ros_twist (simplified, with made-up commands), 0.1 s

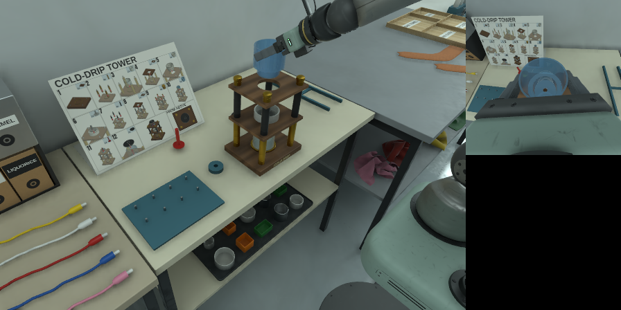R 584 62 343, 80 16 -57, 20 -98 0, 86. Base. Camera 28 672 690, 57 -49 -66, -65 -76 1

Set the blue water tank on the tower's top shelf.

twist: {linear: {x: -0.049, y: 0.016, z: -0.045}, angular: {x: 0.00, y: 0.00, z: 0.00}}
gripper: {position: 0.076}
cmd_vel: {linear: {x: 0.000, y: 0.000}, angular: {z: 0.00}}
